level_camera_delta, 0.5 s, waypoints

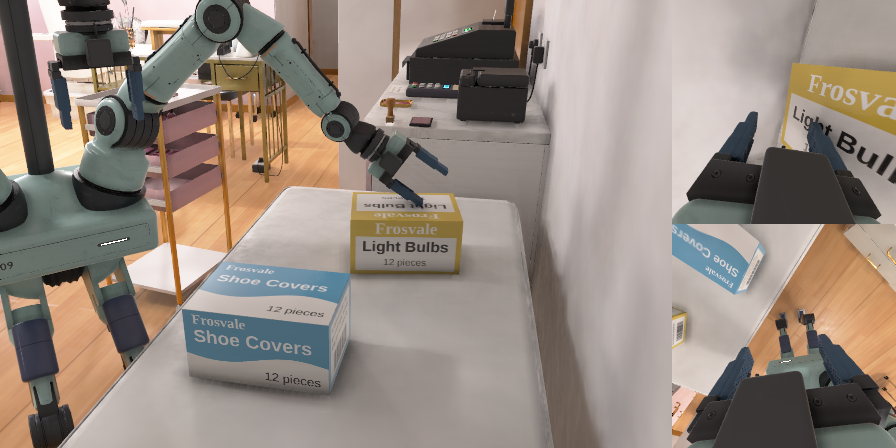R -352 210 926, 0 100 0, -84 0 -54, 94. L 189 419 1201, 82 56 -12, -56 83 8, 72. Camera 583, 0 39 92, 100 1 0

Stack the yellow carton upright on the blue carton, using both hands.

R501500500 L431507504500503501502
